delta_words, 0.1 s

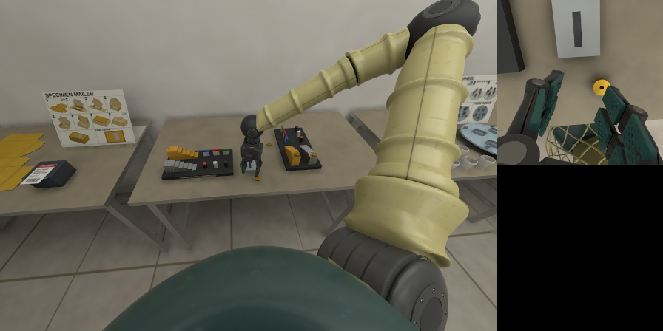R 11 576 511, -1 100 0, 96 1 -29, 51. Base. Head -28 47. Camera 653, 0 73 68, 100 0 0

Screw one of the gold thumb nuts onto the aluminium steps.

R right 29 down 11 near 4 ccw 3 tipright 1 B500500500 E500500
